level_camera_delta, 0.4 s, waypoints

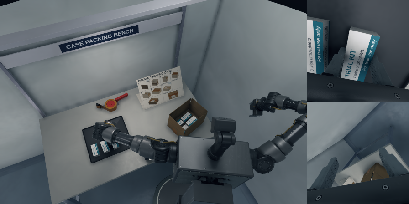R 728 1277 788, 4 93 37, -9 38 -92, 80. L -292 1620 675, 0 100 0, 92 0 40, 46. Base. Camera 1649, 1 83 55, 100 -2 0

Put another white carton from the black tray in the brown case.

R500500500 L503466501500500500492 B500500500
